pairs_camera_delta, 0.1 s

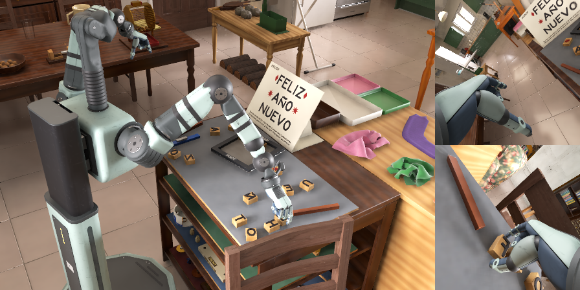R 216 241 1575, -1 83 55, 57 46 -68, 36, tips 12 6 105, 13 73 105, 5 36 62, -8 33 55. L -324 -388 1981, -1 83 55, -70 39 -59, 60, tips 13 11 103, 13 -88 104, 5 -37 62, -8 -34 55. Base. Camera 1108, 0 -83 -55

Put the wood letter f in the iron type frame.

R: position x=-1 y=+0 z=+0 grip=-11 thumb thumb_x=+0 thumb_y=+9 thumb_z=+0 index index_x=+0 index_y=-9 index_z=+0 middle middle_x=+0 middle_y=+1 middle_z=-1 ring ring_x=+0 ring_y=+0 ring_z=-1 | L: position x=+0 y=+0 z=+0 grip=+1 thumb thumb_x=+0 thumb_y=+0 thumb_z=+0 index index_x=+0 index_y=-1 index_z=+0 middle middle_x=+0 middle_y=+0 middle_z=+0 ring ring_x=+0 ring_y=+0 ring_z=+0 | base forward=+0 left=+0 turn_left=+0.0
